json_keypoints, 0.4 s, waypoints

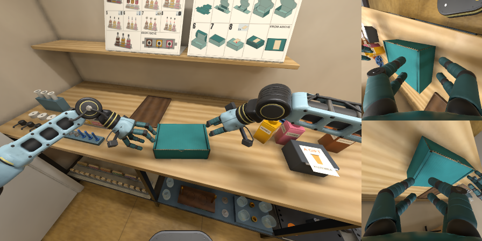R 461 -132 146, 38 41 -83, -46 86 21, 25, tips 18 -21 131, 19 20 131, -19 20 131, -19 -19 130. L 442 140 97, 0 -67 -75, 0 75 -67, 63, tips 19 41 131, 19 -39 131, -19 -39 131, -19 40 131. Base. Head 0 43. Camera 136 0 495, 73 0 -68, 0 -100 0
{"right": {"points": [414.8, -181.0, 245.6, 471.0, -151.5, 141.3, 450.4, -112.7, 150.9], "thumb": [18.4, -21.1, 131.1], "index": [18.6, 20.1, 130.6], "middle": [-18.6, 19.7, 130.7], "ring": [-18.6, -19.5, 130.3]}, "left": {"points": [441.8, 220.1, 186.9, 441.9, 171.1, 69.8, 441.9, 109.3, 125.0], "thumb": [18.6, 40.6, 131.1], "index": [18.6, -38.6, 131.3], "middle": [-18.6, -39.3, 131.4], "ring": [-18.6, 40.0, 131.3]}, "base": [0.0, 0.0, 0.000], "head": [-0.002, 0.750]}

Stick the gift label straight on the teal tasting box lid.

{"right": {"points": [427.0, -284.4, 237.8, 489.7, -228.5, 148.8, 491.4, -195.8, 183.3], "thumb": [18.4, -21.9, 131.3], "index": [18.6, 22.2, 131.0], "middle": [-18.6, 21.5, 131.1], "ring": [-18.6, -21.6, 130.8]}, "left": {"points": [441.9, 220.7, 212.4, 442.0, 171.5, 95.1, 441.9, 108.9, 151.7], "thumb": [18.6, 40.8, 131.1], "index": [18.6, -40.1, 131.2], "middle": [-18.6, -40.6, 131.1], "ring": [-18.6, 40.4, 131.3]}, "base": [0.0, -0.1, 0.001]}
